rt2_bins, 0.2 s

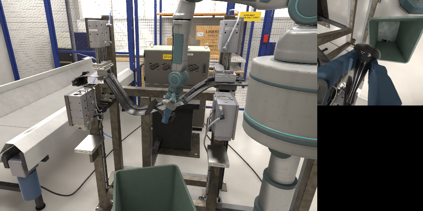R 523 194 879, 29 9 -95, -72 67 -15, 26. Camera -283 801 1351, 76 -54 -36, -57 -82 0

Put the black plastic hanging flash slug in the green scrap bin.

0 127 145 105 130 129 129 254
